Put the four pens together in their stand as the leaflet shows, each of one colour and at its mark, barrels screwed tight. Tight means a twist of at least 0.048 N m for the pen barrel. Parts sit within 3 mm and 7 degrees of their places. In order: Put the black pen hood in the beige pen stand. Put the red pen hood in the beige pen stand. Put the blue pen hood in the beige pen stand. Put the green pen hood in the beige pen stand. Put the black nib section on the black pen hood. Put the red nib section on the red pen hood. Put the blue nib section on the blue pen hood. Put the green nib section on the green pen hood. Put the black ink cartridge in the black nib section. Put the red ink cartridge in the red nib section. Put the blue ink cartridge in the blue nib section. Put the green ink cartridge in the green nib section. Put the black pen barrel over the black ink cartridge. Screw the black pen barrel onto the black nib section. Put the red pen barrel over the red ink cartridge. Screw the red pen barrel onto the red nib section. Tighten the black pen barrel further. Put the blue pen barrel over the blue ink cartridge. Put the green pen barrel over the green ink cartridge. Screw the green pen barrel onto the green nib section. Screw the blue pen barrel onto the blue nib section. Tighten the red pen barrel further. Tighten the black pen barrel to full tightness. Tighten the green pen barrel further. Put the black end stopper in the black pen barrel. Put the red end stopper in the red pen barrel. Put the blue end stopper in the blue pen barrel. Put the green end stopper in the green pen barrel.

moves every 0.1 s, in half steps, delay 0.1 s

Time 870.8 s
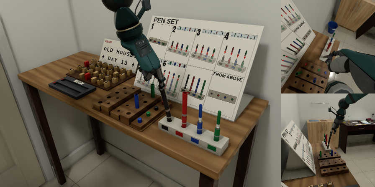C529 R500570407489582556554552434000t533578594i529606622m505540564e410471380

R508508525513560509500
R509508522513560509500i492497501
R510508520513560509500
R511508519513560509500i493501500
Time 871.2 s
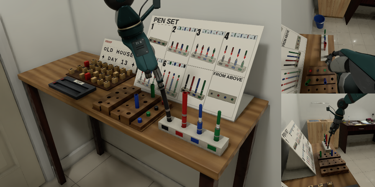C529 R505568409512576564523560424000t533578594i528603623m505540564e411472381

R513510518513560509500
R514510515513560509500
R513510514513560509500i494504499
R512510512512560507500i494508498
